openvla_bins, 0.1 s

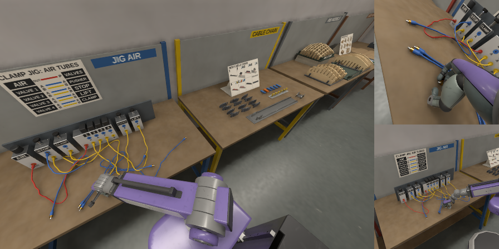R -480 397 778, 3 74 67, -91 -26 33, 7, tips 17 29 104, 18 66 105, 7 37 86, -9 31 79, -18 32 70. Base. Camera 838, 0 -68 -73

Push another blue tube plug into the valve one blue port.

126 127 129 128 126 129 25 128 128 128 128 128 128 128 128 128 128 128 128 128 128 128 128 128 128
